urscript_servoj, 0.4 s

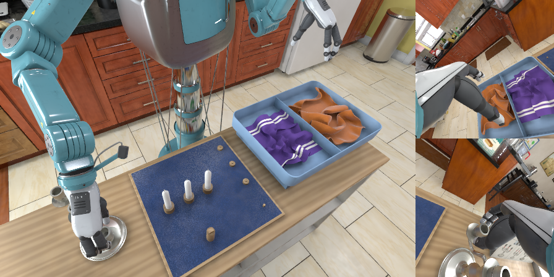R joints 1 58 -4 81 37 -50 39, 419 -594 186, -1 0 -100, 82 -57 -1, 37, tips 15 21 125, 24 73 126, 6 73 126. L joints 30 1 -21 123 -3 -114 20, 448 126 372, 0 0 -100, -100 0 0, 96, tips 15 12 123, 21 -106 124, 4 -106 125. Torso joints 480. Base. Camera 702 -559 713, -46 46 -75, 69 72 2
servoj([0.0206, 1.0189, -0.0780, 1.4125, 0.6396, -0.8793, 0.6728]) # right
rq_move(156) # right
set_thumb([0.015, 0.021, 0.125]) # right
set_index([0.024, 0.073, 0.126]) # right
set_middle([0.006, 0.073, 0.126]) # right
servoj([0.5225, 0.0157, -0.3726, 2.1391, -0.0441, -1.9899, 0.3532]) # left
rq_move(0) # left
set_thumb([0.015, 0.012, 0.123]) # left
set_index([0.021, -0.106, 0.124]) # left
set_middle([0.004, -0.106, 0.125]) # left
set_torso([0.480])
set_base([0.000, 0.000, 0.0000])

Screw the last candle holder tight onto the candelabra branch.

servoj([0.0900, 1.1159, -0.1769, 1.1838, 1.4290, -0.7048, -0.4123]) # right
rq_move(192) # right
set_thumb([0.015, 0.028, 0.125]) # right
set_index([0.024, 0.066, 0.126]) # right
set_middle([0.006, 0.067, 0.125]) # right
servoj([0.5224, 0.0162, -0.3731, 2.1401, -0.0447, -1.9907, 0.3532]) # left
